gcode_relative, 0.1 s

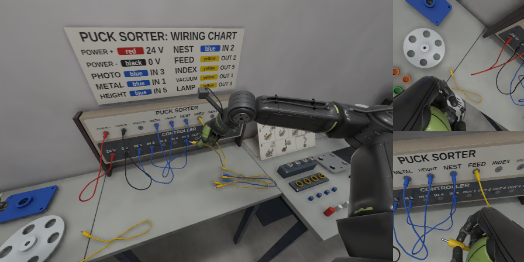R 464 -135 272, -4 60 -80, 88 -37 -31, 1, tips 18 35 106, 19 56 108, 6 45 63, -10 43 56, -22 42 51. L 349 299 327, -4 -87 -49, -37 -44 82, 14, tips 17 -26 106, 17 -68 108, 7 -44 74, -10 -40 66, -21 -39 59. Base. Head -17 36. Camera 106 -24 609, 77 -24 -59, -29 -96 0

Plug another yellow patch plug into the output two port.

T1 G91 G1 X9.2 Y-22.5 Z4.3 A1.2 B1.9 C-7.8 S0.0
T2 G91 G1 X0.0 Y-0.3 Z0.1
